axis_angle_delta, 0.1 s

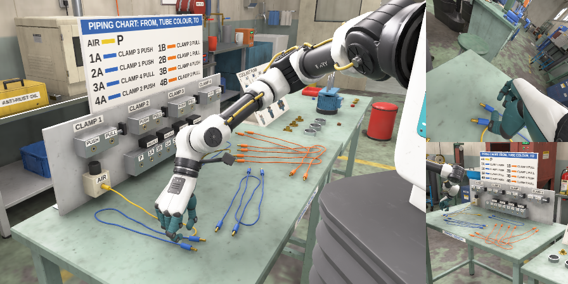R 314 -363 37, -7 6 -100, 71 71 -1, 14, tips 17 27 107, 18 67 108, 6 44 74, -10 40 66, -21 39 60. Base. Camera 430 251 528, -27 -88 -38, -96 29 1

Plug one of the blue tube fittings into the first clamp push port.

position: -0.5 0.4 -0.4; rotation: 0.08 -0.29 0.95 2.2; gripper: 1.3; thumb: 0.0 0.0 0.0; index: 0.0 0.0 0.0; middle: 0.0 0.0 0.0; ring: 0.0 0.0 0.0; little: 0.0 0.0 0.0
